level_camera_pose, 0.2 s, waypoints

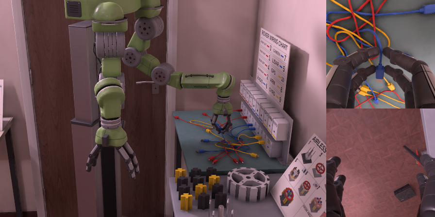R -153 654 1141, 0 100 0, 96 0 -29, 126, tips 18 -74 147, 18 74 147, -18 74 147, -18 -74 147. L 291 835 1849, -1 100 4, -100 0 -1, 3, tips 18 10 147, 18 -9 146, -18 -15 148, -18 14 148. Base. Camera 918, 0 37 93, 100 -1 0
R462663535500600500596500471126t500500500i500500500m500500500r500500500 L573709712499600504400500499003t500500500i500500500m500500500r500500500 B500500500

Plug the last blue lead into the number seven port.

L575709713501600505401500515003i500500501m500505498r500495499
